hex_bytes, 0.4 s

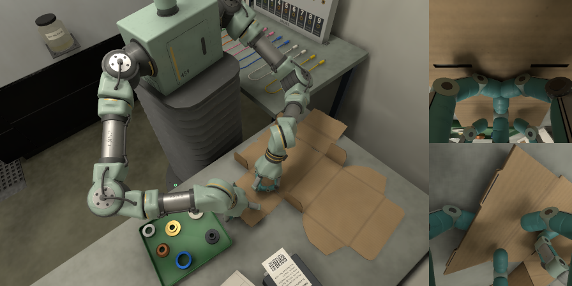R -1 853 352, 28 92 26, 67 -38 64, 48, tips 0 -32 133, 27 17 133, -28 16 133. L 64 863 412, -30 91 -29, 93 20 -32, 0, tips 0 7 132, 5 -2 133, -5 -2 133. Base. Camera 869, -9 80 59, 99 12 0

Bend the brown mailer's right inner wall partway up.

8039386F550F7FB7F8A918008017F28008008008008008007FD803804800800800D42800800800800800800800800800800800800
